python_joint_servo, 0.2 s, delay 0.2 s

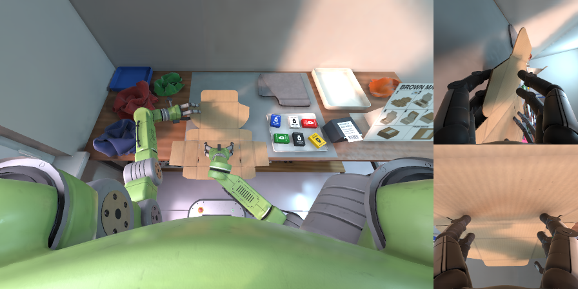R joints -49 -39 44 93 -12 -80 -14, 424 -10 28, 71 0 -70, 0 100 0, 120, tips 19 -68 147, 18 67 147, -18 68 147, -18 -68 147. L joints 17 -2 51 34 102 -97 94, 605 112 95, 39 -86 -32, -21 -42 88, 40, tips 18 28 147, 18 -28 146, -18 -28 147, -18 28 147. Torso joints 712. Base. Head 0 64. Camera 93 1 738, 44 0 -90, 0 -100 0
right.servo_j([-0.847, -0.686, 0.760, 1.622, -0.216, -1.395, -0.241])
right.gripper.move(0.120)
right.move_thumb(0.019, -0.068, 0.147)
right.move_index(0.018, 0.067, 0.147)
right.move_middle(-0.018, 0.068, 0.147)
right.move_ring(-0.018, -0.068, 0.147)
left.servo_j([0.298, -0.028, 0.892, 0.587, 1.774, -1.691, 1.634])
left.gripper.move(0.040)
left.move_thumb(0.018, 0.028, 0.147)
left.move_index(0.018, -0.028, 0.146)
left.move_middle(-0.018, -0.028, 0.147)
left.move_ring(-0.018, 0.028, 0.147)
torso.move(0.712)
base.move(0.000, 0.000, 0.000)
head.move(0.001, 1.116)

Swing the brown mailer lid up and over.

right.servo_j([-0.846, -0.682, 0.751, 1.611, -0.218, -1.385, -0.237])
right.gripper.move(0.121)
right.move_thumb(0.021, -0.067, 0.148)
right.move_index(0.018, 0.071, 0.146)
right.move_middle(-0.018, 0.067, 0.147)
right.move_ring(-0.018, -0.068, 0.146)
left.servo_j([0.316, -0.079, 0.887, 0.648, 1.864, -1.710, 1.480])
left.move_middle(-0.018, -0.022, 0.146)
